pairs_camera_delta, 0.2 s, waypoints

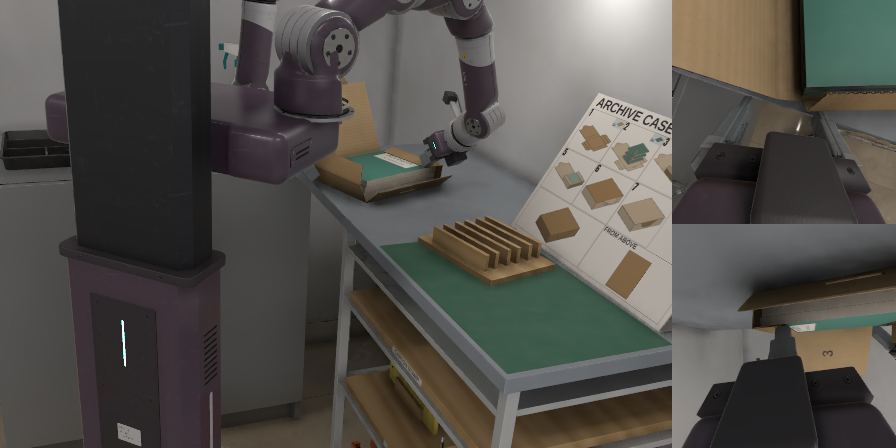R 201 -144 1681, -40 28 87, -85 23 -47, 0. L -76 -130 1688, 44 60 67, 49 46 -74, 86. Base. Camera 552, 5 -92 -38

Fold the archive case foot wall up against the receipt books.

R: position x=+0 y=+3 z=+2 rotation rx=-0.4 ry=+0.1 rz=-0.1 grip=+1 | L: position x=+8 y=+0 z=+1 rotation rx=+0.4 ry=+0.6 rz=+2.4 grip=-9
